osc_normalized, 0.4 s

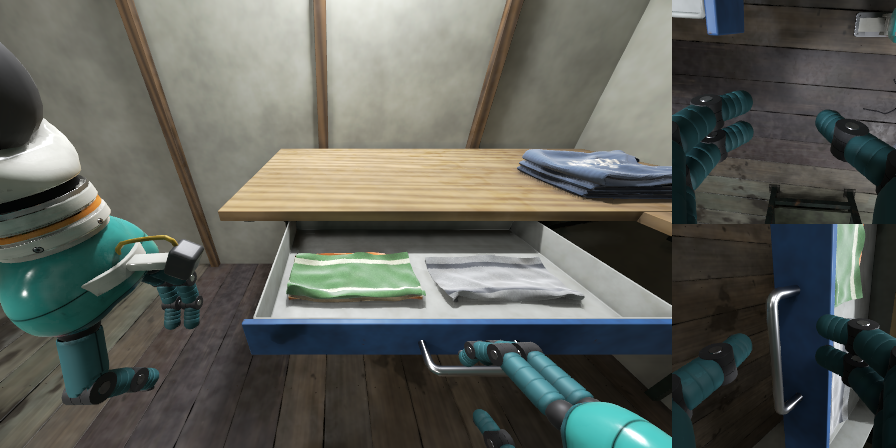R 313 -155 801, 77 13 -63, 64 0 77, 43, tips 0 -30 146, 12 29 146, -12 29 147. L 340 180 842, 10 -4 -99, -100 0 -10, 42, tips 0 30 146, 12 -29 147, -12 -29 147. Base. Head 0 30. Camera 199 0 1068, 87 0 -50, 0 -100 0

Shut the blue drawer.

[0.076, -0.239, -0.214, -0.062, -0.382, -0.092, 0.34, 0.000, 0.008, 0.000, 0.000, -0.008, 0.000, 0.000, -0.006, 0.000, 0.000, 0.000, 0.000, 0.000, 0.000, 0.000, 0.34, 0.000, 0.000, 0.000, 0.000, 0.000, 0.000, 0.000, 0.000, 0.000, 0.000, 0.000, 0.000, 0.000, 0.000]
